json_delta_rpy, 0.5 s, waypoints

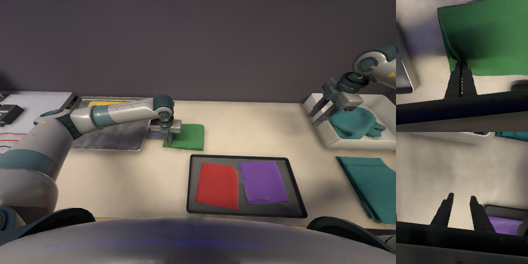R 538 -493 181, 0 0 -100, -100 1 0, 39. L 493 163 27, 1 9 -100, 0 -100 -9, 3. Base. Camera 127 1 660, 57 2 -82, 3 -100 0

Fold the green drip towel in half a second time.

{"right": {"position": {"x": 0.1, "y": 0.0, "z": 0.3}, "rotation": {"roll": 0.2, "pitch": -0.2, "yaw": 0.0}}, "left": {"position": {"x": -1.3, "y": 2.7, "z": 14.4}, "rotation": {"roll": -6.9, "pitch": 0.2, "yaw": -0.1}}, "base": {"forward": -0.2, "left": 0.7, "turn_left": 0.0}}
